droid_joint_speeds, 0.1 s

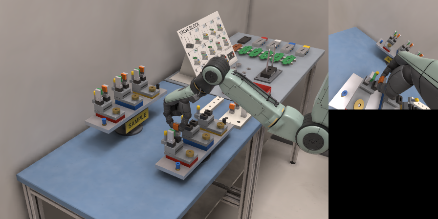R joints 4 4 117 -8 -85 11, 583 -39 1030, 0 0 -100, 96 -28 0, 6, tips 19 39 148, 21 75 149, 8 54 76, -14 52 67. Torso joints 805. Base. Camera 228 1074 1763, 29 -82 -50, -94 -34 0

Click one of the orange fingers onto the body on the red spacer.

[0.00, -0.01, -0.05, 0.00, 0.07, 0.01, 1.00, 0.000, 0.000, 0.000, 0.000, 0.000, 0.000, 0.000, 0.000, 0.000, 0.000, 0.000, 0.000, 0.000, 0.000, 0.000, 0.00]
